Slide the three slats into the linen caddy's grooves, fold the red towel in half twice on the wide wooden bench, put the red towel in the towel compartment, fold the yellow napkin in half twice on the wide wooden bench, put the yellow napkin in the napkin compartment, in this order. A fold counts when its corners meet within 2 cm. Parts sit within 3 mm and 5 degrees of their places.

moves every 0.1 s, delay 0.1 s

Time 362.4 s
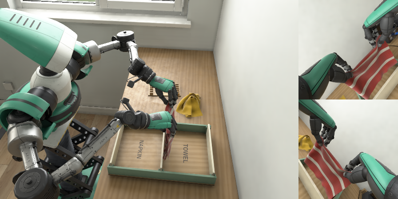C541 R524684414537592513587461531000t516537625i522551626m506552627r487547621l472549609e426663338 L527684451535592483417539540000t516463626i522448626m509448626r487453621l472451610e471661552

R504517500 L503517500
R502518500 L501518500
R501520499 L500518500
R500519500 L500519500
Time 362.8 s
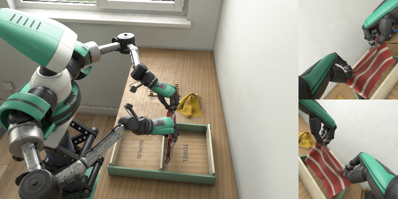C541 R525693414537592513587461531000t516537625i522551626m506552627r487547621l472549609e427666339 L528692451535592483417539541000t516463626i522448626m509448626r487453621l472451610e471665552

R500518500 L500519501
R501518501 L500519501e499505501
R502518501 L501519500
R506515499 L506516499
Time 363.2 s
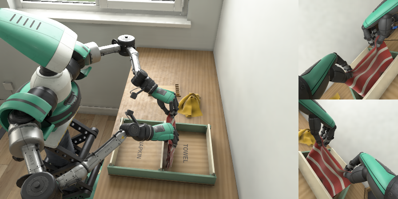C541 R526702414537592513587461531000t516537625i522551626m506552627r487547621l472549609e427669339 L529701451535592483417539541000t516463626i522448626m509448626r487453621l472451610e470668553

R511512498e506501504 L512513498
R515510498 L516510498
R517507499 L518509498
R517508498500500501500 L518508498500500501500
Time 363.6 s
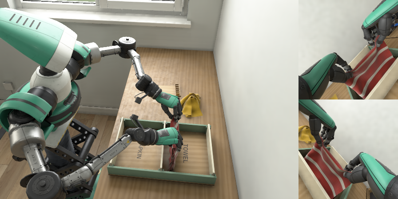C541 R532705413536592513587461531000t516537625i522551626m506552627r487547621l472549609e430670341 L535706450535592483417539541000t516463626i522448626m509448626r487453621l472451610e471670550

R516508497 L517508497
R516509497499500501500 L516509498501500500500
R516510498 L516511499501500500500
R516511499 L515511500
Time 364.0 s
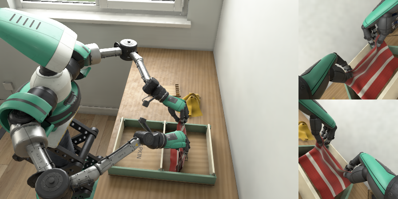C541 R539710412535593512588463531000t516537625i522551626m506552627r487547621l472549609e435671344 L542710449533593484417537541000t516463626i522448626m509448626r487453621l472451610e473671547

R516513499 L514512500500500501500
R515513499500500501500 L513513499
R513513498 L513513498500500501500e504501492
R512514498499500501500 L513514499501500501500
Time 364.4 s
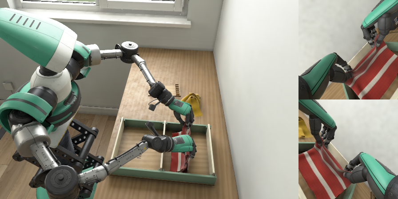C541 R546716412533593512588464531000t516537625i522551626m506552627r487547621l472549609e439673348 L549716449532594484416535542000t516463626i522448626m509448626r487453621l472451610e475673543

R512515498499500501500 L513514499501500501500
R512514498499500501500 L512515499
R512515498499500502500e509500509 L512515500501500501500
R511515498 L511515500501500502500
